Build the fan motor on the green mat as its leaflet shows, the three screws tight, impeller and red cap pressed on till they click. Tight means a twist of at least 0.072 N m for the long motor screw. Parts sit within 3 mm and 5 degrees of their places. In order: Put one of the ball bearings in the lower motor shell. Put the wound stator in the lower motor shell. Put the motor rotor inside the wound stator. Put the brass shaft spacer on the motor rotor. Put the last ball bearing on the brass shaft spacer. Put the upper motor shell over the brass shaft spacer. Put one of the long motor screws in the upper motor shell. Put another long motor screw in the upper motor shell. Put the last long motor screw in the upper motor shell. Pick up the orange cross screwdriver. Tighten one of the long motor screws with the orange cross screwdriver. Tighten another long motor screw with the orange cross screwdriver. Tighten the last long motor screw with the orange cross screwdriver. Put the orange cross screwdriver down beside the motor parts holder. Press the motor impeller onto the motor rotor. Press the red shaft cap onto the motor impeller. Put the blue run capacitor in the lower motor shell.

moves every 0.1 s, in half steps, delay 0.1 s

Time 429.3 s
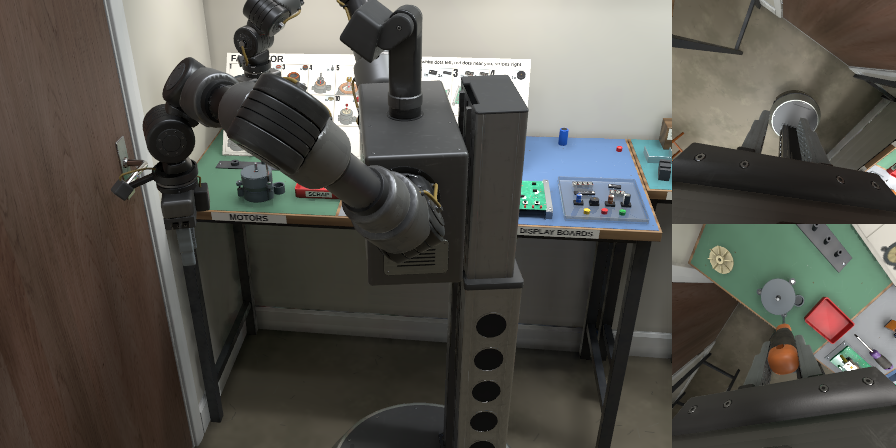C531 R446688686500600500573500569031e500596711 L432669511500600500487500599039e478594467

R503510499
R500506500
R499506502
hold
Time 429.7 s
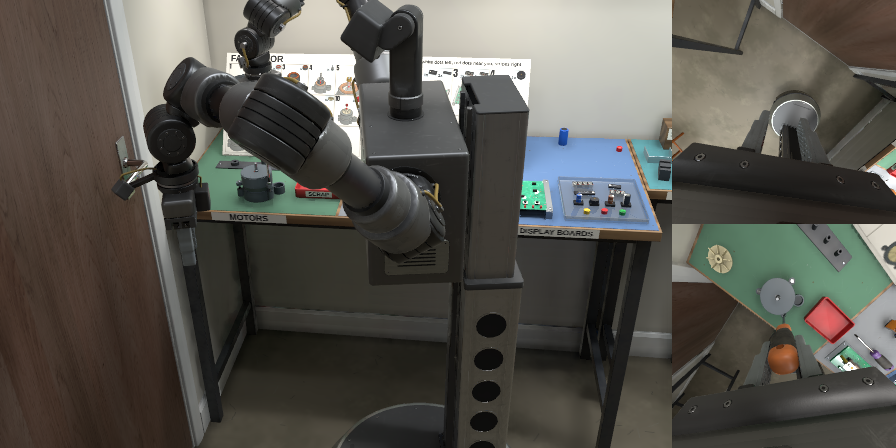C531 R446689686500600501573500569031e500596712 L433669510500600500487500599039e478594467

hold
hold
R500506500500546500500
R500506500500592500500
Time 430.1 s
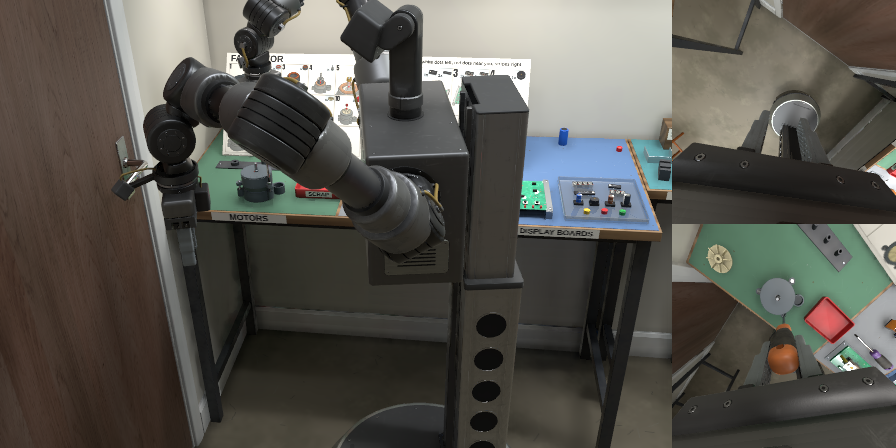C531 R446689686500600500573500569031e499596712 L433669510500600500487500599039e478594467

R500506500500618500500
R498506499499622502500
R500506500499622502500
R500506500499622502500
